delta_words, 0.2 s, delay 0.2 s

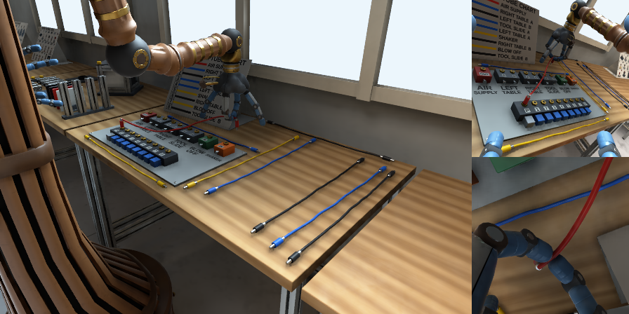R -18 425 1197, 0 100 0, 35 0 94, 2, tips 0 -10 164, 121 0 174, 0 11 165, -121 0 174. L -664 261 1173, 98 -1 19, 5 -95 -32, 195, tips 0 110 179, 110 0 179, 0 -109 179, -109 0 179. Camera 505, 0 44 90, 100 0 0

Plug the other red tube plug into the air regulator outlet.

R left 1 up 12 near 1 cw 2 close 2t500505496i501500500m500491494r500500500 L right 0t500501500i500500500m500500500r499500500
